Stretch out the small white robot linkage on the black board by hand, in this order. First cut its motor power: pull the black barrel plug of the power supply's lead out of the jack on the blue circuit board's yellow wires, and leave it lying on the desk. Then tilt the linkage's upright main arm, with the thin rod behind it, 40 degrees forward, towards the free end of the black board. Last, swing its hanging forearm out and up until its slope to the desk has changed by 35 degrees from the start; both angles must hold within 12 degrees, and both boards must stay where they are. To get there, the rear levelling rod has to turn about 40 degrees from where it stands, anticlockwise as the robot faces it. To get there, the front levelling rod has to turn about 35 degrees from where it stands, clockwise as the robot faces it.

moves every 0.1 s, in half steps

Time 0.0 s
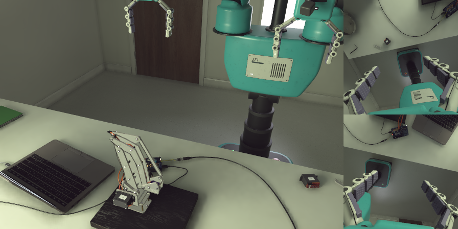C531 R479566479500600500407500536116e546459547 L584571432500600499407500536116e633460511

R503496501 L503498501
R503500501 L503502501
R503514501e497518497 L503514501e497518497
R503530501e497536497 L503530501e499536496
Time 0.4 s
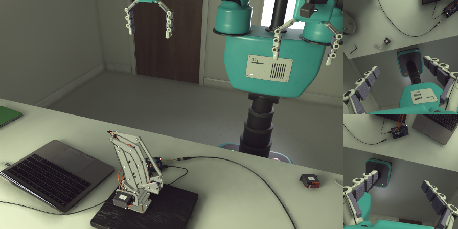C531 R480568479500600500407500536116e546460547 L584573432500600500407501536116e633460510

R503548501e497550497 L503546501e497550497
R503558501e494554494 L503558501e495554491
R503554501e494552494 L503556501e496552493
R503548501e497550497 L503548501e496550495
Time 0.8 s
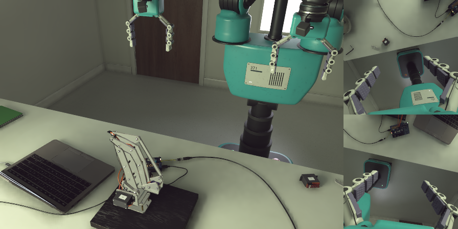C531 R480579479500600500407500536116e545469546 L584583432500600500407501536116e632469510

R503544501e497550497 L503544501e499550496
R503546501e497550497 L503546503e499550496
R503544501e497550499 L503544501e499550496
R501542502e499550498 L501542502e499550498
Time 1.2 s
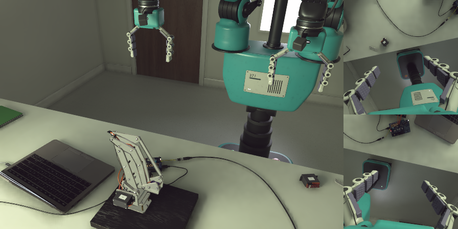C531 R480588479500600500407500536116e545478546 L584592432500600500407501536116e632478510

R503532501e503548503 L501534502e501548504
R503520501e503536503 L503522501e501536504
R503506501 L503506501
hold
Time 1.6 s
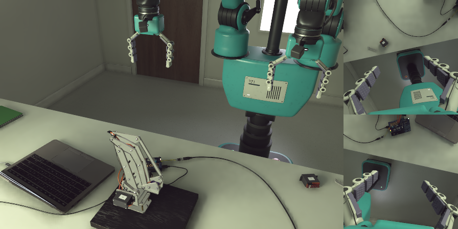C531 R480591479500600500407500536116e546484547 L584595432500600500407501536116e633485511

hold
hold
hold
R505502496498494501460 L494502502499504503460
R506506492497486499460 L487508504497506503460
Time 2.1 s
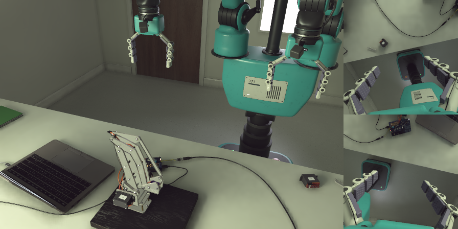C531 R480592478500600500406500534116e546484547 L583596432500600499407500537116e633485511

R510512484497476499460 L476514505495510506460
R510518480497468497460 L468518506495514506500
R511522476497462497460 L462522506494516508460
R512526471494460495460 L458526507494518508460
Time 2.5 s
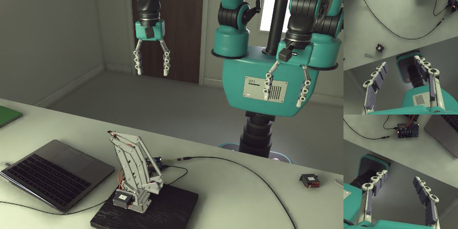C531 R481596474502600499401503514073e544485544 L577600433496600496410498545070e631485510

R513528469494458495460 L456526507492520509460
R515530468494458495465 L456526507492520509469
R514530471495456497500 L456526507492520509500
R514530471494456495500 L458528507493520511500
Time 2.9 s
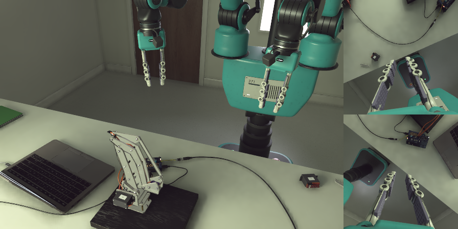C531 R484602468506600496401505487030e541488539 L568605434490599492417496556030e627487507

R514528471494456495500 L456530506493520511500
R513530473494458495500 L456530506493520511500
R513530473495458497500 L456530506492518509500
R514532472494458495500 L456530507492520509500
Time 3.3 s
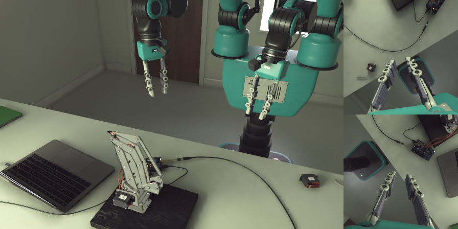C531 R485607464509599495407507464030e537491534 L561611435484598490424495565030e623489504

R516532472494456495500 L456530507494520508500
R514532472494456495500 L456530507494520508500
R514534471494456495500 L454530508493520511500
R514534471494456495500 L456532507493520511500
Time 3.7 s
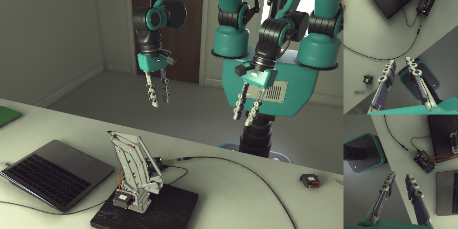C531 R488615458514599495423508437030e533495528 L551618436477596487434494575030e618492501

R514534471495458497500 L456534507493518511500
R514534471495458497500 L454534508494518508500
R514536471494458495500 L456534507492520509500
R514536471494456495500 L456534507492520509500
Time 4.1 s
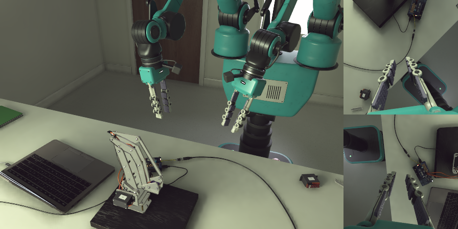C531 R490622452518598497443507418030e530500521 L543625437470594486444494583030e612496497

R514538471494456495500 L456534507492520509500
R514538472495456497500 L454536508494520508500
R513540473495458497500 L456538507494520508500
R512542471494458495500 L457538509493520511500
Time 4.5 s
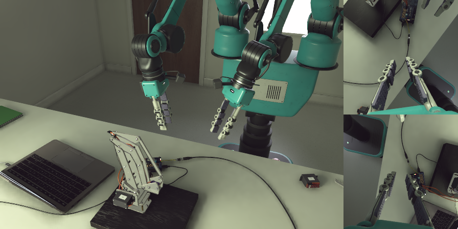C531 R492630447520598499468506405030e527506515 L534632438464592487455495589030e606502493

R514542471494456495500 L455538510493520511500
R516542472494456495500 L454538508492520509500
R516540472494456495500 L454540506494520508500
R514540472495458497500 L454542506494518508500
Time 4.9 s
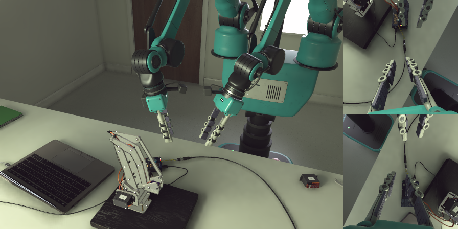C531 R494637442523597502492504400030e525514508 L526639439458590487466497594030e599508490

R513538473495460497500 L456540507494518508500
R513536475495464497500 L463534508494516508500
R509530481497470497500 L470526505494514508500
R506522486497478497500 L480520504495510506500
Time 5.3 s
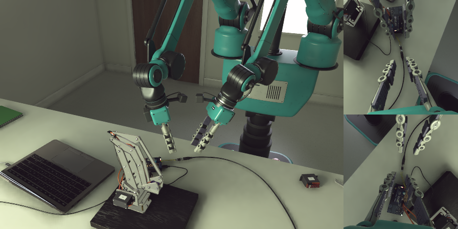C531 R496645437524597505516501401030e524521502 L519646440452587488476499597030e594516486

R504512492497488499500 L489512504
L496504501
R504496501500498500500
hold
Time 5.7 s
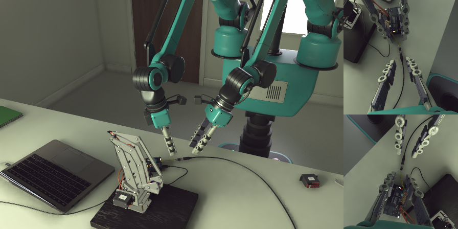C531 R497646436525597505521500402030e523523501 L517648440451586489478500598030e592518486

hold
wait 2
L503494501
R503494501 L504492501
hold
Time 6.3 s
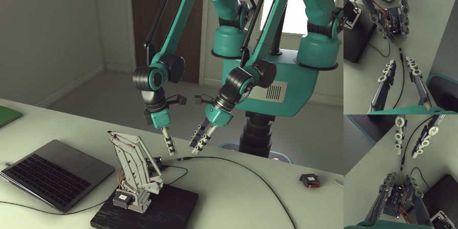C531 R497646436525597506521500402030e523523501 L517648440451586489478500598030e593518486

R503494501
hold
hold
R504500501499500503500 L501498502
R504504501499500504500 L498502501501502502500
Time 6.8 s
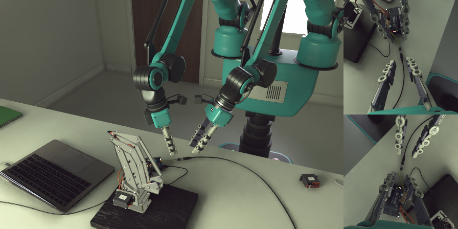C531 R497646436524597505521500402030e524523501 L517648440451586489478500598030e593517486

R507508502498500507500 L494506502499502504500
R507512502498500507500 L492508500
R509514503499500509500 L492510500499500504500
R511516503499500509500 L492512502499500504500
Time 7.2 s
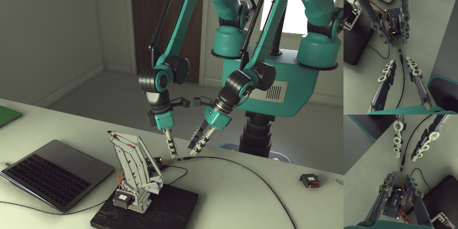C531 R498649436520598504521500402030e525523501 L516650440449585489479500598030e592520485

R513518502497500511500 L492514502499500504500
R515518502497500511500 L490514501499500504500
R514516504497500511500 L490514501500500506500
R513516502499502509500 L490512501500500506500
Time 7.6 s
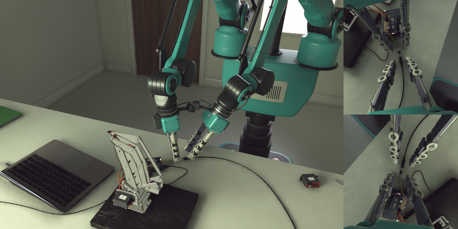C531 R500653437513599503521500402030e527523499 L514653440446583488479500598030e590523484

R511516503499502509500 L492512500499500504500
R513514500499500509500 L492510500499500504500
R511510501498500507500 L494508500
R509508501499500504500 L496506501499502503500
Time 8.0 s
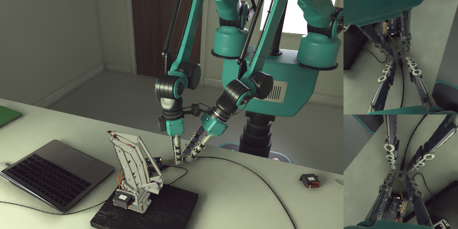C531 R502656437509600502521500402030e529523498 L512656440444582488479499598030e588526483

L498502501
R503500501501500502500
hold
hold
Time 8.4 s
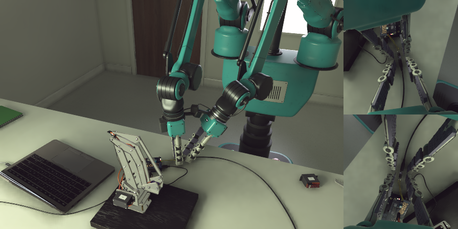C531 R502657437508600502520500402030e529524498 L512656440444582488479500598030e588527482

R503496501498500501470 L502498499501500502470
R503498501
R503498501500500500500
hold
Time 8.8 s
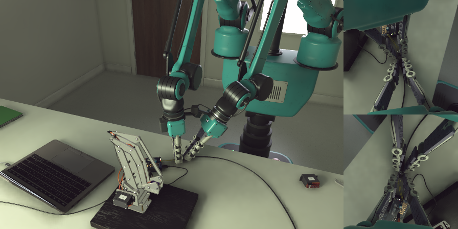C531 R502657437508600502520500402010e529524498 L512656440443582488479499598009e588527482

hold
L503496501
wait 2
L505496503
L507496502
R501496502 L511496503
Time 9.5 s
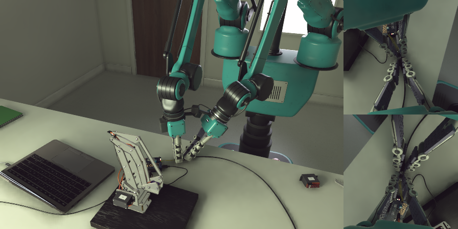C531 R503657437508600502521500402010e529524498 L512656440443581488479500598009e588527482

L514496504
L518496505499500498500
L518496503
L518496503
